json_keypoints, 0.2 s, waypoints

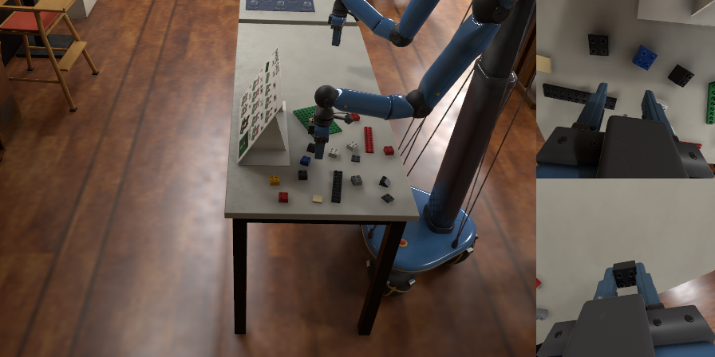R 393 -496 130, 0 0 -100, -36 -93 0, 30. L 535 247 87, 0 -1 -100, -10 -99 1, 52. Base. Camera 777 1620 1203, -4 -74 -67, -100 2 4
{"right": {"points": [393.2, -495.9, 250.4, 402.3, -472.8, 130.4, 384.4, -519.8, 130.5]}, "left": {"points": [535.7, 248.1, 207.0, 531.6, 211.3, 87.2, 539.2, 283.3, 86.8]}, "base": [0.0, 0.0, 0.000]}

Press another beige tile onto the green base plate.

{"right": {"points": [393.4, -495.7, 250.6, 396.9, -486.8, 130.6, 389.8, -505.5, 130.7]}, "left": {"points": [537.6, 293.2, 198.1, 532.1, 257.9, 77.9, 543.4, 329.3, 78.2]}, "base": [-0.1, 0.1, 0.000]}
